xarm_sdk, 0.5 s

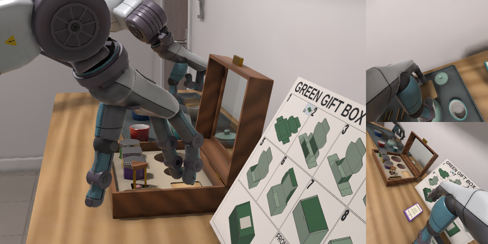R 647 -565 165, 0 0 -100, 85 53 0, 119, tips 21 -14 152, 30 130 154, 6 130 155. L 860 170 103, 4 -1 -100, -95 -31 -3, 31, tips 24 -23 137, 24 -93 138, 9 -56 79. Base. Camera 582 -1235 423, 17 95 -26, 98 -17 1
right.set_servo_cartesian([647.3, -564.9, 164.5, -179.8, -0.1, 121.9])
right.set_gripper_position(850)
right.move_thumb(21.3, -13.5, 151.9)
right.move_index(29.9, 129.6, 153.6)
right.move_middle(5.8, 130.3, 154.5)
left.set_servo_cartesian([860.0, 170.1, 102.7, -178.0, -1.1, -72.2])
left.set_gripper_position(219)
left.move_thumb(23.8, -23.3, 136.8)
left.move_index(24.2, -92.6, 137.7)
left.move_middle(8.7, -56.2, 78.9)
base.move(0.0, 0.0, 0.0)

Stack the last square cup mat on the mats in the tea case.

right.set_servo_cartesian([647.2, -564.6, 164.5, -179.8, 0.0, 121.9])
right.move_thumb(21.3, -13.4, 152.0)
right.move_index(30.0, 129.5, 153.6)
right.move_middle(5.7, 130.2, 154.5)
left.set_servo_cartesian([825.4, 136.3, 105.6, -177.1, -1.6, -92.6])
left.set_gripper_position(109)
left.move_thumb(23.9, -29.8, 135.0)
left.move_index(25.0, -87.0, 136.0)
left.move_middle(8.7, -55.7, 79.2)
